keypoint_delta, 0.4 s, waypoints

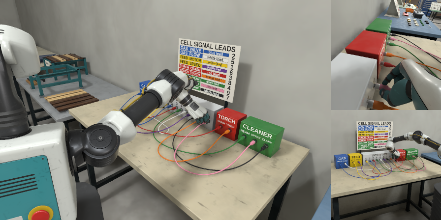R 215 528 1011, 41 87 29, 58 0 -82, 1, tips 14 36 124, 16 59 125, 6 45 63, -10 43 56, -22 41 51. Base. Camera 587, 0 42 91, 100 -1 0

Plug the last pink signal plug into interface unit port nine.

R507500499501499500497499508t508532484i507467482m500500500r500500500l501500500 B500500500
